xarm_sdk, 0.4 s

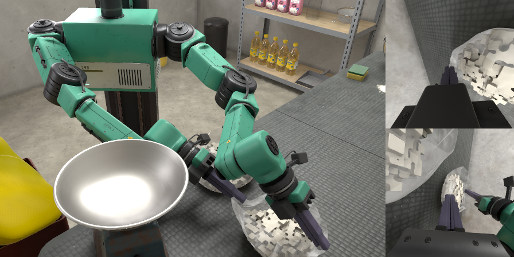R 496 359 69, 40 80 -45, 30 35 89, 0. L 620 510 74, 29 60 -75, -49 -58 -65, 0. Camera 1081 264 644, -83 -2 -55, -3 100 1
right.set_servo_cartesian([496.3, 359.3, 68.5, 116.8, -5.7, 150.5])
right.set_gripper_position(3)
left.set_servo_cartesian([619.8, 509.7, 73.7, -139.1, 7.2, -34.0])
left.set_gripper_position(0)

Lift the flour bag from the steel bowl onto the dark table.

right.set_servo_cartesian([496.5, 358.7, 69.1, 116.8, -5.6, 150.5])
right.set_gripper_position(0)
left.set_servo_cartesian([619.7, 509.9, 74.3, -139.0, 7.2, -34.0])
left.set_gripper_position(1)
